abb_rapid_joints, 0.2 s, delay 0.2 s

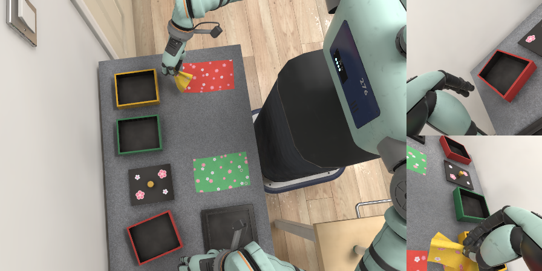R joints 23 35 -6 125 83 -108 32, 444 -200 122, -1 0 -100, 77 64 -1, 0, tips 13 37 103, 18 46 105, 4 46 103. L joints 24 47 -7 123 69 -108 68, 483 289 134, -1 0 -100, -100 0 1, 81, tips 13 10 103, 18 -89 104, 3 -90 105. Torso joints 212. Base. Camera 440 169 918, -3 -21 -98, -97 23 -2
T_ROB_R: MoveAbsJ [23.0,34.9,-6.0,125.0,82.8,-108.5,32.1], vmax, fine, tool0;
T_ROB_R: g_MoveTo 0.0;
T_ROB_R: Set_thumb [12.8,37.1,102.6];
T_ROB_R: Set_index [18.1,46.1,104.8];
T_ROB_R: Set_middle [3.5,45.8,103.1];
T_ROB_L: MoveAbsJ [24.0,47.0,-7.3,122.9,69.0,-107.6,68.4], vmax, fine, tool0;
T_ROB_L: g_MoveTo 80.6;
T_ROB_L: Set_thumb [12.7,10.3,103.3];
T_ROB_L: Set_index [17.8,-89.0,104.3];
T_ROB_L: Set_middle [3.4,-89.5,105.2];
Set_torso [211.7];
Set_base [0.0,0.0,0.0];

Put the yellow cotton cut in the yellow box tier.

T_ROB_R: MoveAbsJ [25.4,38.7,-1.3,114.5,95.3,-106.6,12.4], vmax, fine, tool0;
T_ROB_R: Set_thumb [14.8,46.8,98.4];
T_ROB_R: Set_index [17.2,37.5,101.4];
T_ROB_R: Set_middle [3.6,44.8,102.7];
T_ROB_L: MoveAbsJ [24.1,47.1,-7.3,122.9,69.1,-107.7,68.5], vmax, fine, tool0;
Set_base [0.1,0.1,0.0];
